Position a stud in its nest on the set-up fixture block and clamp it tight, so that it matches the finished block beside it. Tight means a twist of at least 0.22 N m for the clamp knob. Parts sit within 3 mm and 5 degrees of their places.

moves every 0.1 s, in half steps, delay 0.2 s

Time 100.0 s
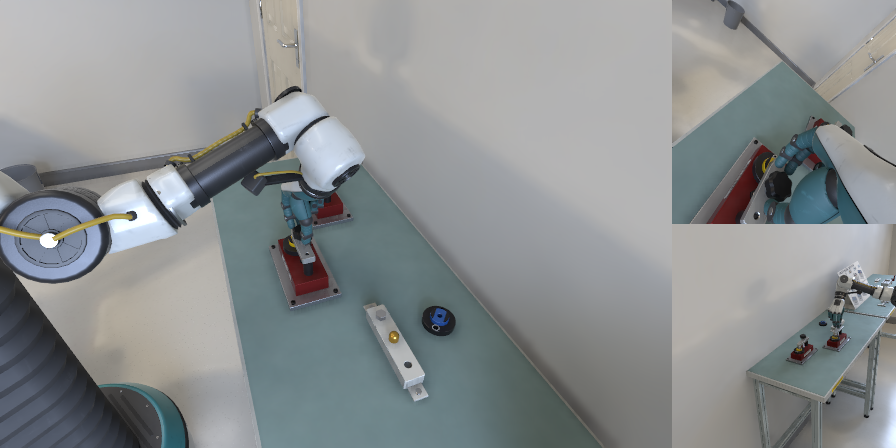C538 R484605385500600500459500591029t515523625i524567626m507567626r490540566l478539559e424563332

R498498499500556500500t502518494i499499498m499496496r500500497l501500497
R498496499500584500500t503523493i499494497m499492496
R496496499501600498500t503520494i499493498r500500497
R496496502501604498500t502521494i499490498m500490497r500500497l501500498
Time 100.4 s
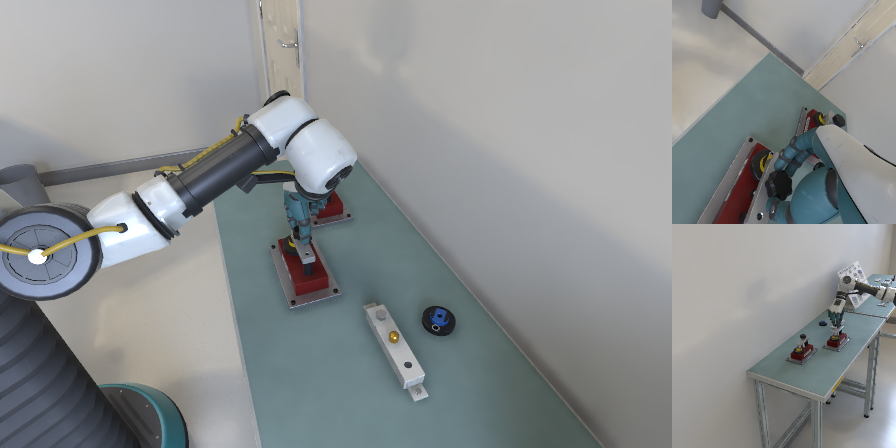C538 R484606385500600499484501599027t514525624i524568625m506567624r490540564l479539558e420568322

R496494502501604498500l501501498
R498494503500608500500r500500497l500501498
R499496502500612500500r500500497l500500498
R497496501498616499500
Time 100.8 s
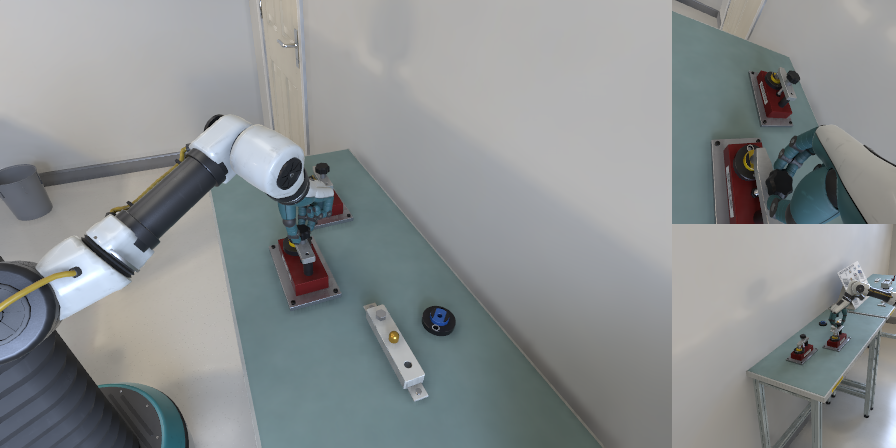C538 R484605385500600500551500586026t514526624i524567625m506568625r490540561l479540555e411577315

R498496499498618499500r500501497l500501498
R498496499498620499500
R498496499498620499500
R497496498496620499500
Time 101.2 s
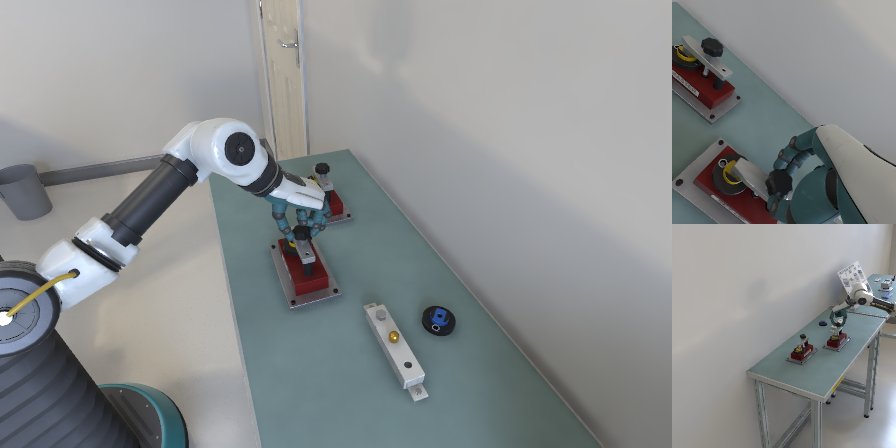C538 R484605385500600501596500527026t514526624i524567625m506567625r491540558l479540553e401585332

R497496498497618501500r499501499l500501499
R497496498497618501500
R497496498497618501500
R497494498497618501500r500502499
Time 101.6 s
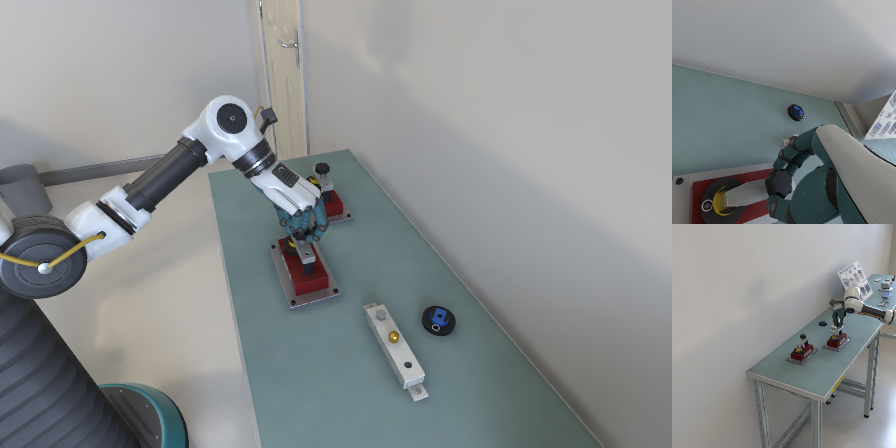C538 R484606385500600501586500449026t515526624i524567625m506567625r490541557l478541552e401581353

R495494497499610502500
R494494498500592500500
R495494497500578500500
R495494497500566500500
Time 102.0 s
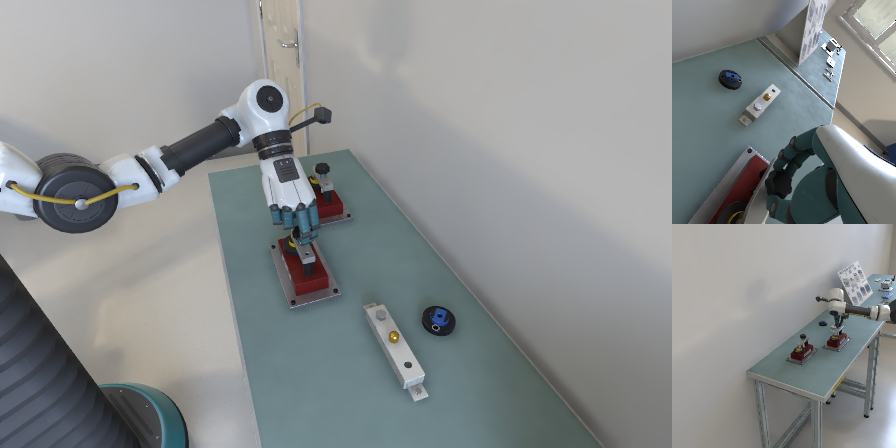C538 R484606384500600500528500404026t515526624i524567625m506567625r490543556l478542551e409565368

R495494497500542500500
R494494498500518500500
hold
hold
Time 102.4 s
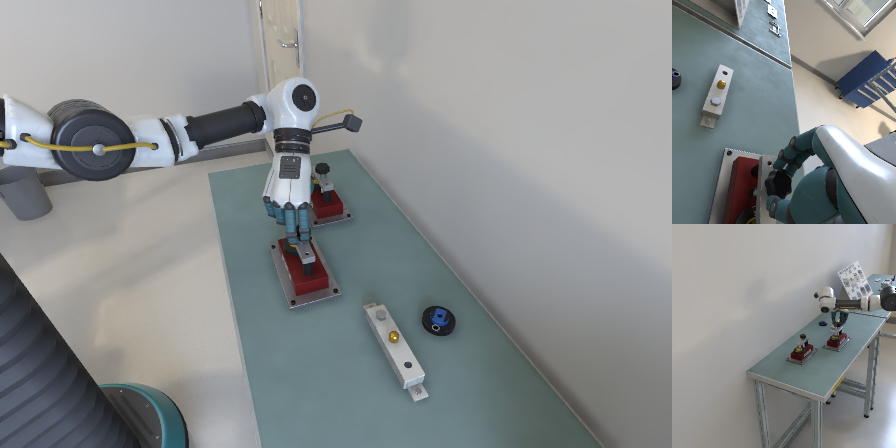C538 R484606384500600500490500400026t515526624i524567625m506567625r490543556l478542551e415553373

Rt501520495
R495494497500496500500t500510498i499496499m500496499
R495494497500488500500t500499500i500501500m500501500
R494496498500464500500t500498500i500503500m500503500
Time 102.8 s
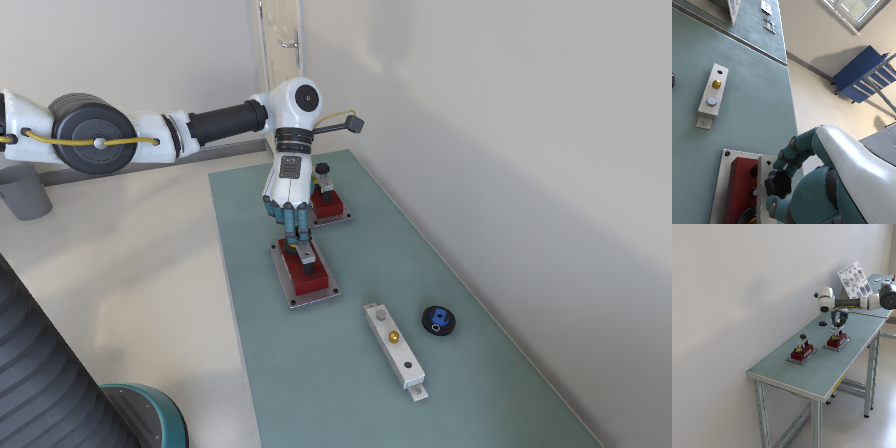C538 R484606384500600500490500401027t515525624i524567625m506566625r490543556l478542551e415553373

R496496499500438500500t500497500i500505500m500505500
R496498499500420500500
R498498499501404498500i500502500m500502500
R498498499501390498500r500499501l500499501
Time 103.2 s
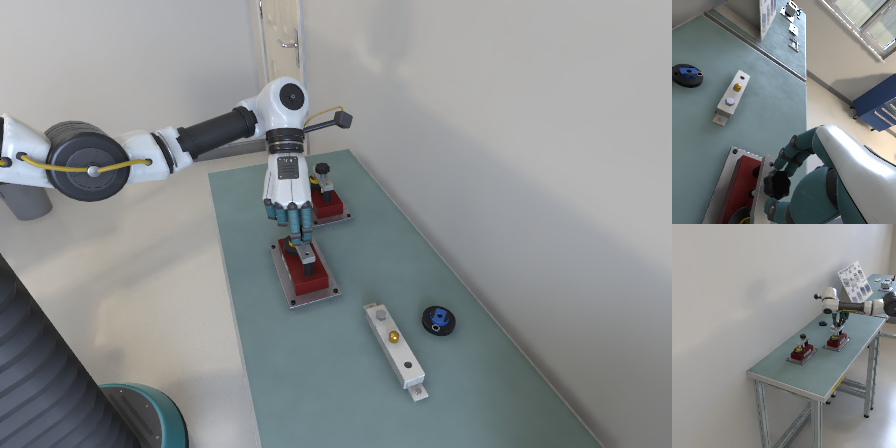C538 R484605384500600500524500403035t515521625i524571625m506571625r490543556l478542551e409566367

R498498499500382500500m500501500r500499502l500500503
R498496499500380500500i500501500r500498506l500499504
R499496502500380500500r500499504l501497504
R499496502500380500500r500499506l501498505
